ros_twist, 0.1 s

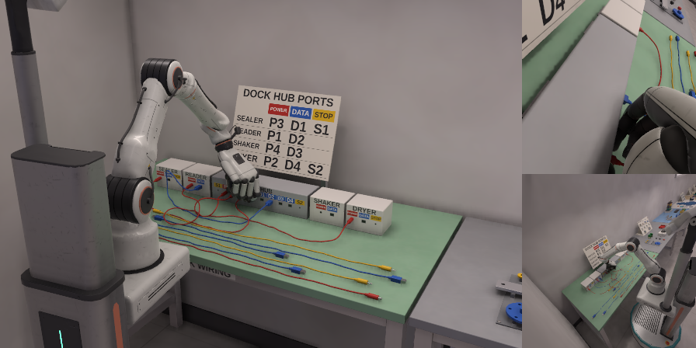R 642 -58 31, 8 16 -98, -28 -95 -17, 7, tips 25 46 154, 25 86 157, 9 61 103, -14 58 90, -31 57 81. Base. Camera -1079 -852 831, 87 36 -35, 38 -92 -1

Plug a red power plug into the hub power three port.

twist: {linear: {x: -0.035, y: 0.011, z: 0.004}, angular: {x: 0.00, y: 0.00, z: 0.00}}
gripper: {position: 0.009}
thumb: {thumb_x: 0.000, thumb_y: 0.000, thumb_z: 0.000}
index: {index_x: 0.000, index_y: 0.000, index_z: 0.000}
middle: {middle_x: 0.000, middle_y: 0.010, middle_z: 0.012}
ring: {ring_x: 0.007, ring_y: 0.001, ring_z: 0.010}
little: {little_x: 0.009, little_y: -0.003, little_z: 0.013}
cmd_vel: {linear: {x: 0.000, y: 0.000}, angular: {z: 0.00}}
